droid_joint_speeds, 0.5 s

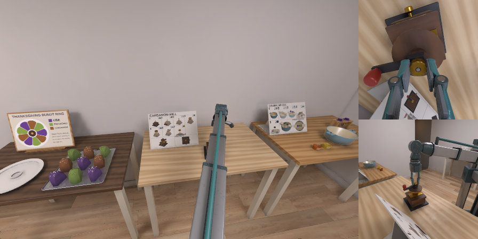R joints 62 99 165 167 0 -99 93, 422 -688 1025, 1 0 -100, -43 90 0, 25. Torso joints 636. Base. Camera 19 106 1651, 62 -61 -49, -70 -71 0

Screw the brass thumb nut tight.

[0.00, 0.00, 0.000, 0.000, 0.00, 0.00, 0.39, 1.00, 0.000, 0.000, 0.000, 0.000]
